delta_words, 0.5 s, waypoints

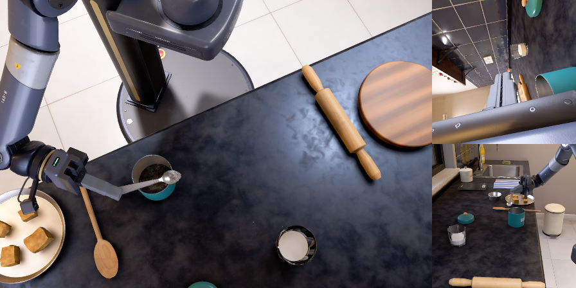R -189 739 136, 92 13 -36, -16 99 -5, 1. Camera 899, 0 95 30, 100 0 0

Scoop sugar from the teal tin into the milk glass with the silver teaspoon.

R right 108 up 11 near 63 ccw 5 close 1
